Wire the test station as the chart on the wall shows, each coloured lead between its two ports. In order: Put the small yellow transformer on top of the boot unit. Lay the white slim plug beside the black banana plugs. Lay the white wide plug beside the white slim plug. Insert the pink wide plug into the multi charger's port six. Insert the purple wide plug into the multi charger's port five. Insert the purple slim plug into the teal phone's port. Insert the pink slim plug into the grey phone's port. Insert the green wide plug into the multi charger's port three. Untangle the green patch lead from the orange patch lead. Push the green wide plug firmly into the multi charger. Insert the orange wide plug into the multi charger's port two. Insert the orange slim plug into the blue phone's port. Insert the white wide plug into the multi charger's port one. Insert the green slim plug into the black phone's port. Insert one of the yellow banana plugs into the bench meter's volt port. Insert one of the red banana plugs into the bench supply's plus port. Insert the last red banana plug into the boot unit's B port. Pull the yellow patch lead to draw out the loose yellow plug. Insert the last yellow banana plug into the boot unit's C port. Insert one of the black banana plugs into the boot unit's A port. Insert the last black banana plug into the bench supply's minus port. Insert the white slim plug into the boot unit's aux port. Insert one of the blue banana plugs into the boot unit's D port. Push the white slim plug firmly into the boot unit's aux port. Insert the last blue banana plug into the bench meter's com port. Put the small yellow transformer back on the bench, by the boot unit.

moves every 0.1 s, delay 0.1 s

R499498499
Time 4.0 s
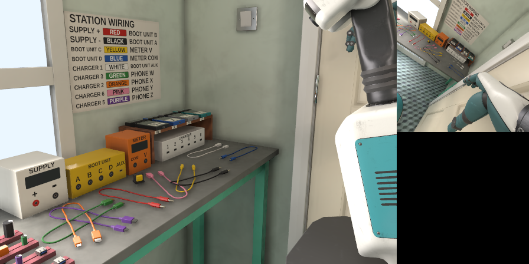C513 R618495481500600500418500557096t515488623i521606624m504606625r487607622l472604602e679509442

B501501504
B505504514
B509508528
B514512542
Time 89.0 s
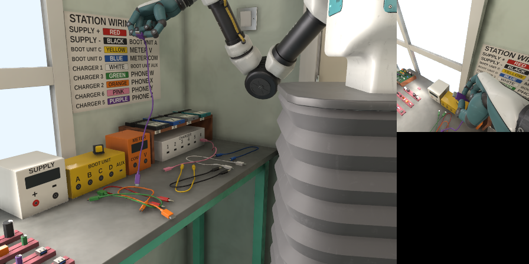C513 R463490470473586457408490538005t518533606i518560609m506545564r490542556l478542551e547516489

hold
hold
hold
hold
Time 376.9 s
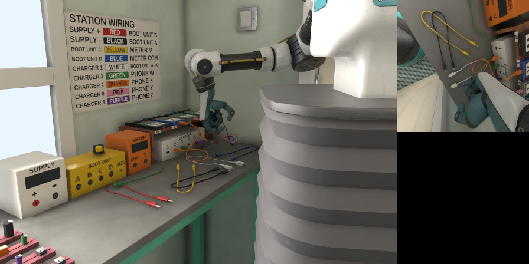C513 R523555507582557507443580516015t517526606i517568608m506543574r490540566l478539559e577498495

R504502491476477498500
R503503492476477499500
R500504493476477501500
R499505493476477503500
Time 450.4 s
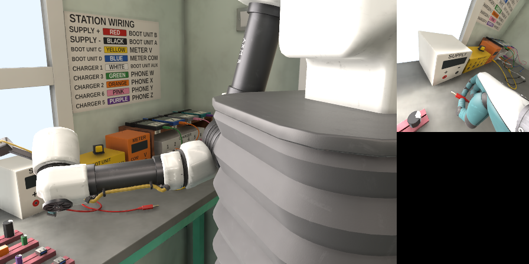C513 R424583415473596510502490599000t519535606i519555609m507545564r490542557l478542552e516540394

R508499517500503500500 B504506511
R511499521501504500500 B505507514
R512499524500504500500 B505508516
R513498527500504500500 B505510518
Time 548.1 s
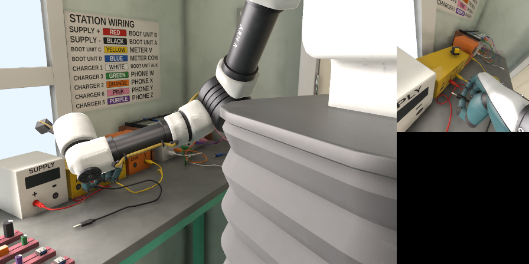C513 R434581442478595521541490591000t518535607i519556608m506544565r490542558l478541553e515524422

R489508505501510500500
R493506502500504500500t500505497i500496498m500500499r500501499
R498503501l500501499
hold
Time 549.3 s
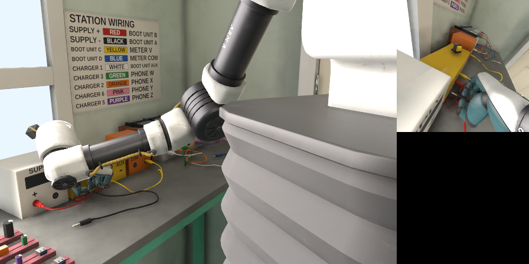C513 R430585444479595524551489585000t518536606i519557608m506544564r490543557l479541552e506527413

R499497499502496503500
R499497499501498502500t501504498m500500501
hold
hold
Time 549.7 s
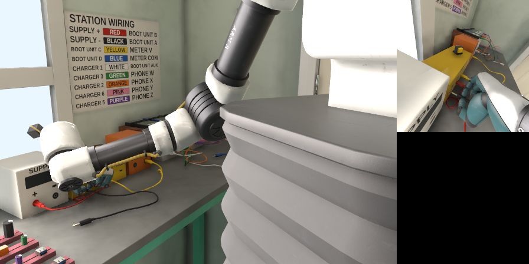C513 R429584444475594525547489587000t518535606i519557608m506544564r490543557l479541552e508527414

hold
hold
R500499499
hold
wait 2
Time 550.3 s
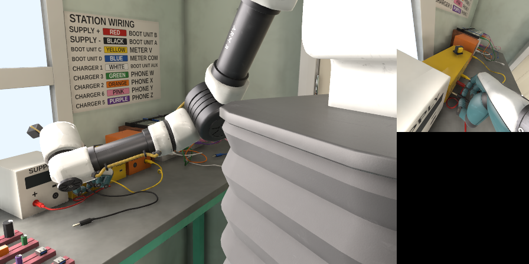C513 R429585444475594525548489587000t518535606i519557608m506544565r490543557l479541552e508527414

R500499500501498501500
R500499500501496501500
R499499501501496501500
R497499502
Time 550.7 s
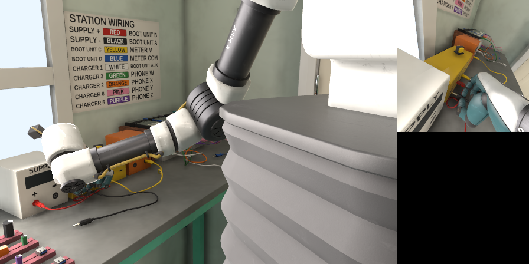C513 R429585445474593525545489589000t518535606i519557608m506544565r490543557l479541552e509527414

R496499503500501501500
R495498503500503500500
Rt500504498r500500501
Rt500505498i501495498r500499500
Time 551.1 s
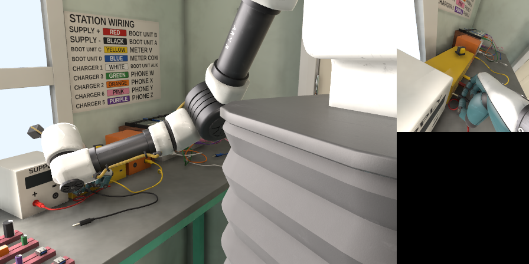C513 R428585446474593525546489588000t517535606i519557608m506544565r490543557l479541552e508527414

R499499500t501506497i501494497m500501499r500500499l500500499
Rm500501498l500501499
Rt502507497i502493496
Rt502508496i502492495r500501499
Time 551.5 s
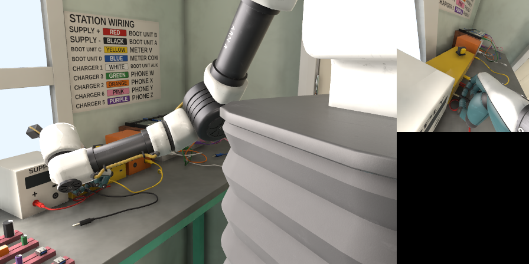C513 R427585446474593526546489588000t517536606i518557608m506545563r490543557l478542551e507527414

hold
R500498499
R502498498t502509496i501491495
R503498498500501500500
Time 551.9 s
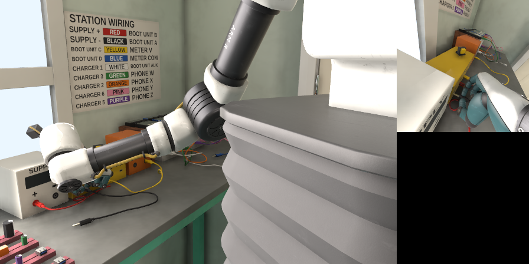C513 R427585446474593526546489588000t517536606i519556608m506545563r490543556l478542551e507527414

R503499498500503500500t501506497i500494496
R501499499500504500500t501504498i500496497
hold
Rm500500501r500499501
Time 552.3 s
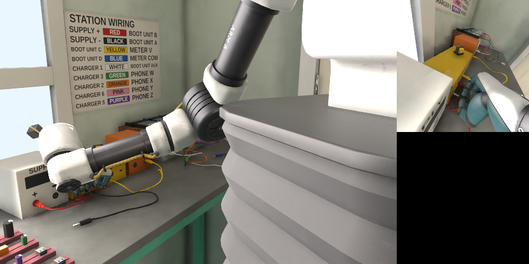C513 R428585446475593526549489586000t517536606i519557608m506545563r490543556l478542551e507527413

R501498499
hold
hold
hold
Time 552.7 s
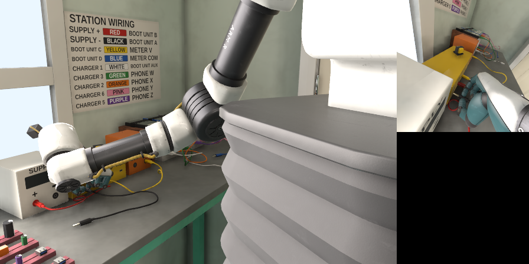C513 R428585446475593526550489586000t517536606i519557608m506545564r490542557l478542551e507527413

R499498499
hold
R498499500
R497499501
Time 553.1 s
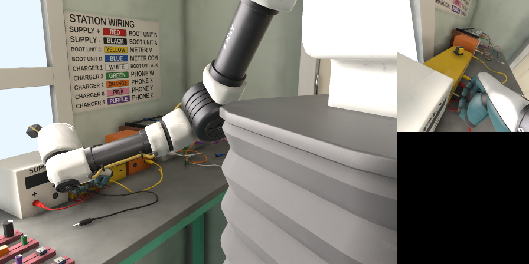C513 R428585446475593526550489586000t517536606i519557608m506545564r490542557l478542551e506527413

R496498501
R497497501
R498497501
Ri501495497r500500499
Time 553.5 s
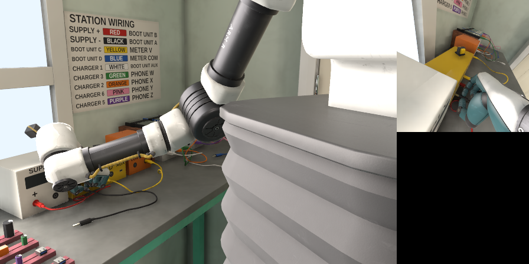C513 R427585447475593526550489586000t517536606i519557608m506545564r490542557l478542551e505527413

Rt501505498i501494497m500500499r500501499
Rt501506497i501493496
Rt501508497i501492496
Rt502512494i503489493
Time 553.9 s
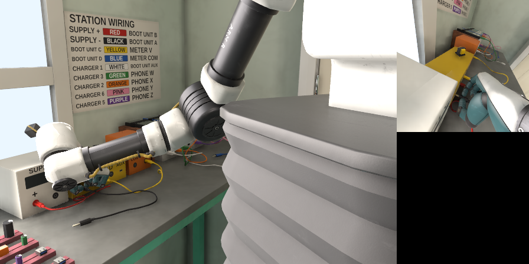C513 R427585447475593526550489586000t517536606i519557607m506545563r490543556l478542551e505527413

R498498500500502500500t502514493i503487492
R496498500500504500500t502514492i502486491
R494499499500504500500
R496499501501504500500
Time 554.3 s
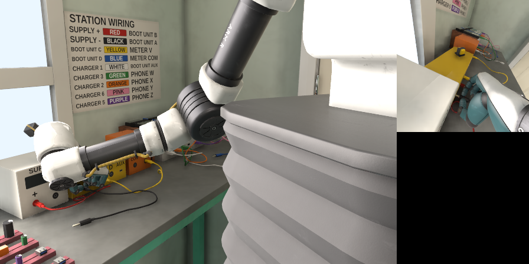C513 R426585447476593527552489584000t516536607i518557608m506545563r490543556l478542551e504527412

R496499502500504500500
R496498502500504500500
R497498501
hold
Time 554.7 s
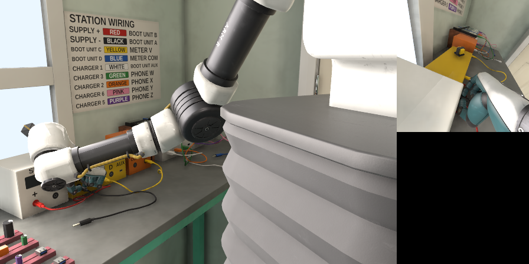C513 R425585447477593528557489582000t516536607i518557608m506545563r490543556l478542551e500527410

hold
R499498500t502507496i501493496
R501498499t500500501i500499500
R502499498t500498500i500502500
R503500497500500499500t500495500i499504500
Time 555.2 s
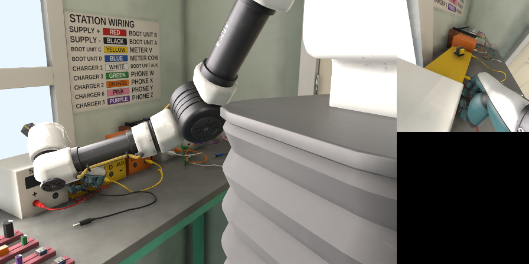C513 R425585447477593529557489582000t516536607i518557608m506545563r490543556l478542551e500527410

R506500495497499496500t500493501i499506499m500499503r500499502l500499501
R508499494495497494500t501496500m500499507r500500504l501498505
R507498496i500503500m500498507r500499504l500499503
R504499498498499498500m500500506l501498503
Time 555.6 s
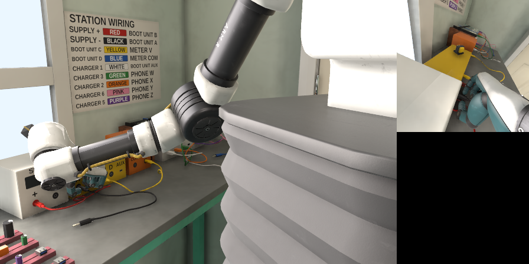C513 R427585446481595525555489583008t516530607i518562607m506544566r490543558l478541553e501527411

Rm500500505r500497504l501498503
R500498499t501505499i500495500r500498506l501499505
hold
Rt501504500
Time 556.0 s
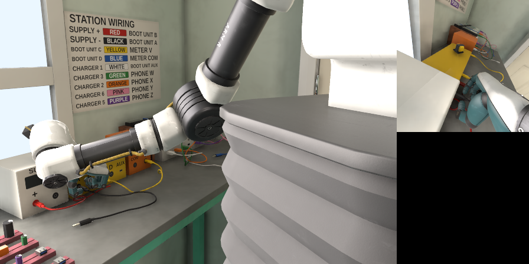C513 R428586446482596524554490583007t517531607i518563608m506543573r490540564l479538558e502527411

Ri500495500
Rt500501500i501495500
Ri500499500
Rt500504497i501495497m500500499r500500498l500500499
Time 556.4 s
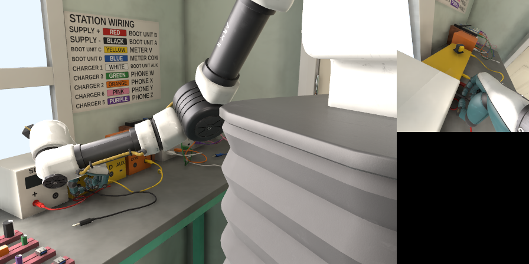C513 R428585446482596524554490583000t518535607i518557608m506543574r490540566l479539560e502527411

Rt501510494i502490493m500500497r500500497l500500497
Rt502514491i503485490
R500498500i503486491m500500497r500500497l501500497
R499498501t502516491i503484490m500500497r500500497l501501497
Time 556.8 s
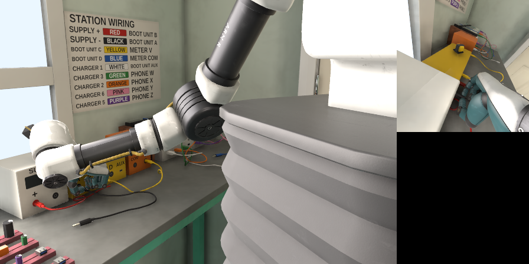C513 R428586446482596523554490583000t518536605i519556607m507543571r490540564l479539557e502527411

R497498502500501500500t502514493i503486492m500500497r500500497
R495498503500502500500t502515492i503485490m500500497r500500497l500500498
R494498504500502500500t502515491i503484489m500500497r500500497l500500498
R493498505500502500500t503515491m500500497l500500498
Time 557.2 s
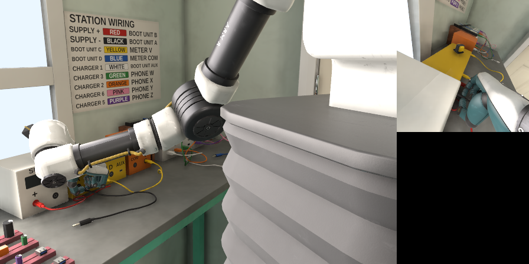C513 R428586446483596523555490583000t517536606i518556608m507543568r490540560l479540554e501527411

R492498505500503500500m500500497r500501498l500501498
R491497505
R491497504
Rm500501499r499501499l500501499
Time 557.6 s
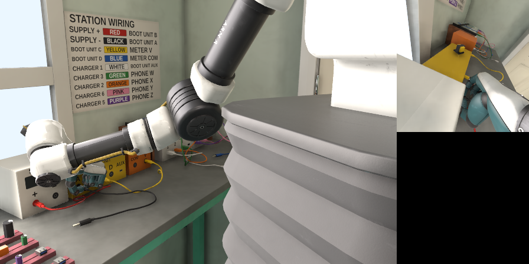C513 R426586447484596524558490581000t515537605i520556608m507543564r491541558l479540552e498526409

R495497502501500501500
hold
Rm500501499r500501499
R496497502t503508496i501491495
R499497500t501500500i500499500m500499500r500499500
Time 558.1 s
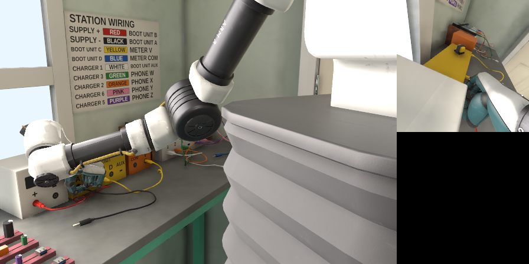C513 R426586447484596524558490581000t515537605i520556608m507545563r490542556l478541551e497526409

R501497499500500500500t500498500i500502500m500499501r500499501
Rt500496500i500504500
R502494498t500496501i500504500
R503488497t500497500
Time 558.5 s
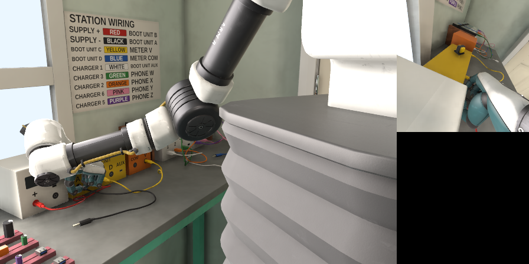C513 R426585447483596524558490581003t515534605i520558608m507544563r490541557l478541551e498526410

R505483495500497500500t501497500i499506500m500499504r500500502l500499501
R508482492500492500500t502497500m500500506r500499504l500498505
R512482486500485500500t502498501i498503500m500499507l500499504
R516481479500477500500m500500506r500500506
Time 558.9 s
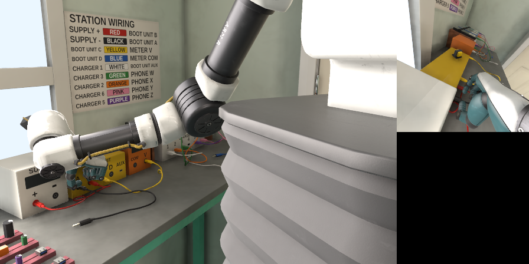C513 R428580445482596523553490584010t516530605i519565608m507544568r490540560l478540554e502525414

R517482473500471500500i499500500m500500505l500500502
R517487471500469500500
R514493471500469500500r500500502
R512498472500468500500l501500502
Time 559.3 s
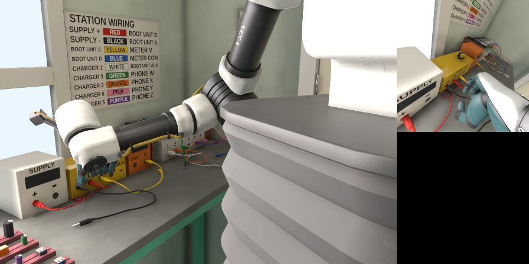C513 R434574435474595515518489598010t517529606i517565608m507543574r490540565l478540557e517522425

R510502473500468500500
R509504475500468500500
R508506477500468500500l500500501
R508509479500468500500
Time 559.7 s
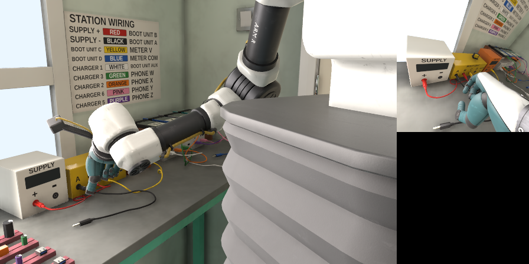C513 R438575425471596503475489596010t517529606i517565608m507543574r490540566l479540558e530518431

R507511482500470500500
R505511485499472500500l500499501
R504509489499477500500
R503507492500484500500
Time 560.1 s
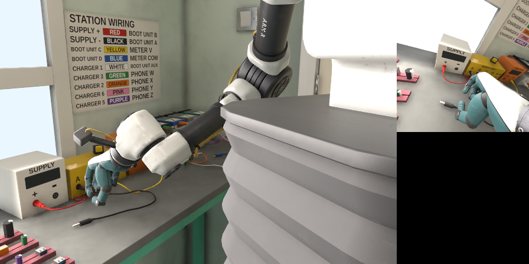C513 R441580418472596492440489579010t517529606i517565608m507543574r490540566l478539559e537511437

R501504495500491500500
hold
hold
R500499499
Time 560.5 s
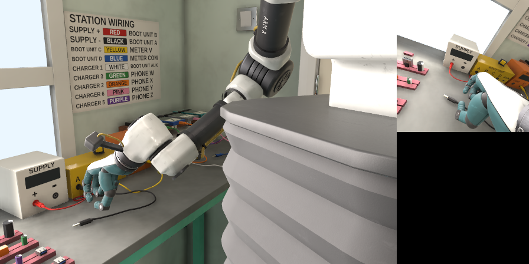C513 R442581417473596488431490572010t517529606i517565608m507543574r490540566l478539560e538508439

R500499499500500500500
R499500498
R496505497500501500500
R493511495500502500500
R491515493500502500500
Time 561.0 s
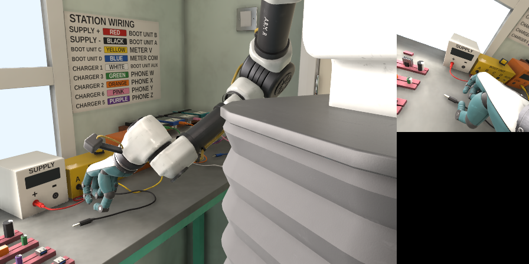C513 R441583416473596488432490573010t517529606i517565608m507543574r490540566l478539560e539510438

R492516493500502500500
R495515495
R498514498
R499510499
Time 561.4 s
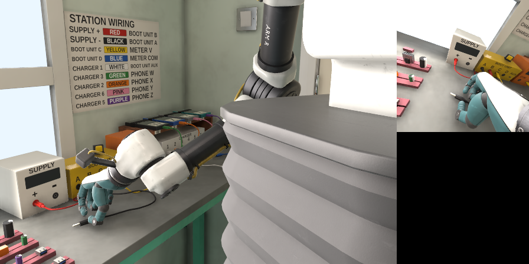C513 R439589414473596489434490574010t517529606i517565608m507543574r490540566l478539560e540519429

R500506499
R500503499t501499501
hold
Rt500498502
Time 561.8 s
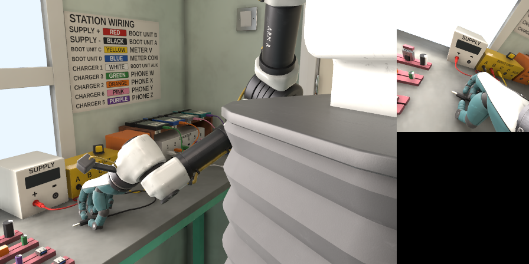C513 R439591414473596489433490574009t518531605i517565608m507543574r490540566l478539560e540521427

Rt500503502i501495500
hold
Ri501495500
Rt500502501i501495500
Ri500495500
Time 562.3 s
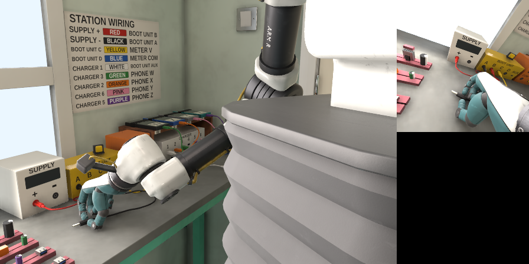C513 R439591414473596488433490574004t518533605i518560608m507543574r490540566l478539560e540521427

Rt499498502i500495500
Rt500499501i500499499
Rt500502500i501497497m500500498r500500498l501501498
Rt500505498i501494496m500500497r500500497
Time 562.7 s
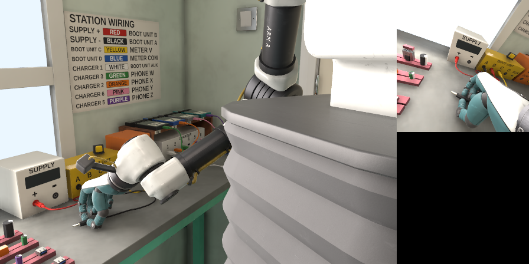C513 R439591414473596488433490574001t518534605i519556608m507543574r490540566l478539560e540521427

Rt500506498m500500497r500500497l501501497
R500499500t500506499i501493497m500500497r500500497
R500496500m500500497r500500497l500500498
R500492499t500506498i501493497m500500497r500500497l500500498
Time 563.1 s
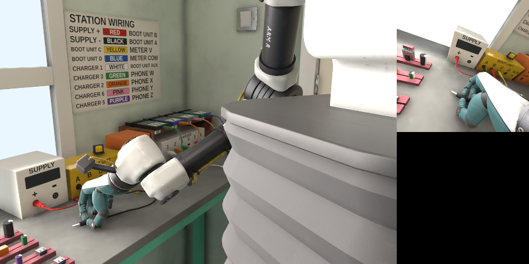C513 R439591414473596489433490574000t518535605i519556607m507544571r490540563l479540557e540521427

R500488498i501494497m500500497r500500497l500500498
R500484498t500503499i501496499m500500497l500501498
R500481499t500502499i500497499m500500497r500501498l500501498
R500484499m500501498l500501498
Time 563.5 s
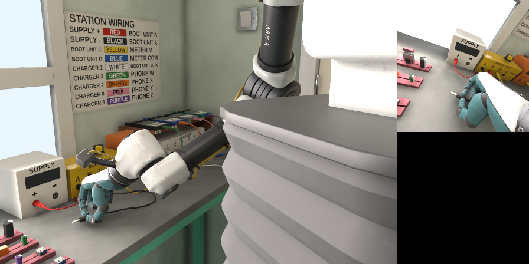C513 R439588414473596489434490574000t518535606i519555608m507544567r490540559l479540554e540519430

R500491499
Ri501497498r499501499
R499498498
hold
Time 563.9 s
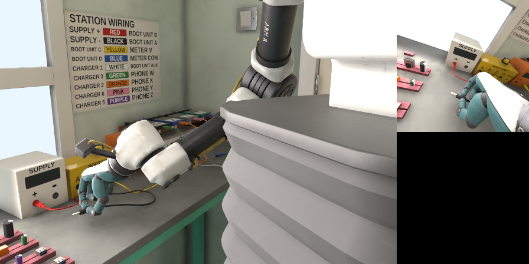C513 R439584414473596489434490574000t518535606i519555608m507545565r490541558l478541552e539516433

hold
R499498501500504500500
R498496503499509500500
R497494506496516500500
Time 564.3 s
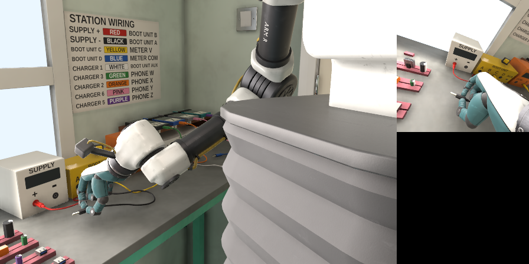C513 R439584415473596489435490575000t518535606i519556608m507545565r490542557l478541552e539516433

R495493508492522500500
R493493511487525500500
R492494512484526499500t500504498i500496498r500501500
R491496513483526497500t501503498i500497498
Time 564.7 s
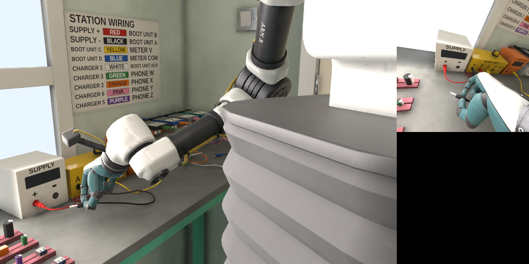C513 R437582418470594487456499590000t518535606i519556608m507545565r490542557l478541552e534516433

R489498513483525495500t501504498i501496498m500500499
R488499512485523494500t501505497i501495497r500501499l500500499
R489500512489521493500t501506497i501494497
R491500509493516494500t501507497m500500499
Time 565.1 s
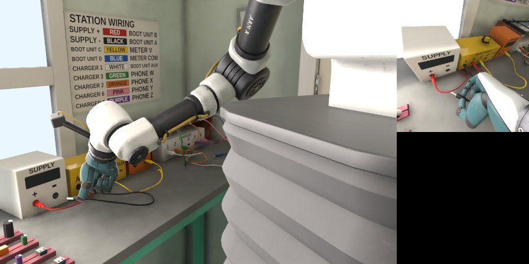C513 R433581423468592476489521597000t518535605i519556608m507545564r490543557l478541552e523509439

R494500506497510495500t501506497r500500499
R497500502499505497500t501505498i501495498l500501500
Rt500503499i500497499
Rm500500501l501500500
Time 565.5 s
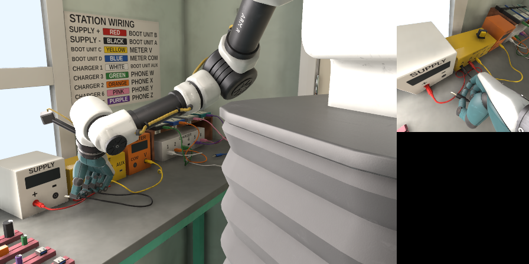C513 R431582426471592475506528596000t518535605i519555608m507545563r490543556l478541551e518509438

Rr500500501
Rt501503498i501497498l501499501
R499499499500501500500
R497499500500504500500
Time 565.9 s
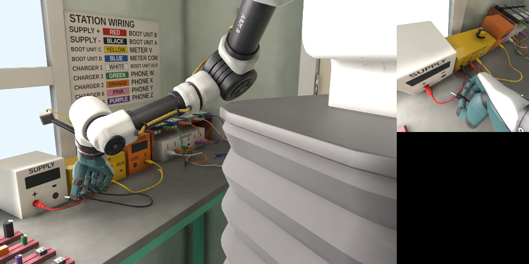C513 R431582426471592475507528596000t517535606i519556609m507545564r490543557l478541551e518510437

R494499501500508500500
R491499502501512500500
R490500502501516500500
R491501502500519500500
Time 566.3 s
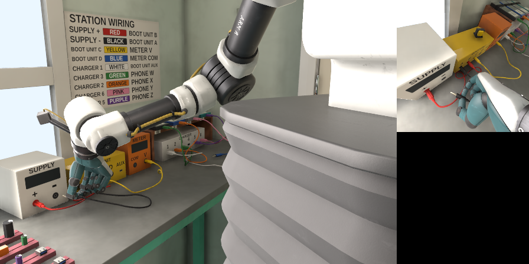C513 R429582426468592478516528595000t518535605i519556608m507545564r490543557l478541552e516513434

R492501502500520500500
R491500503500520500500
R491500503500518500500
R492501503500516500500
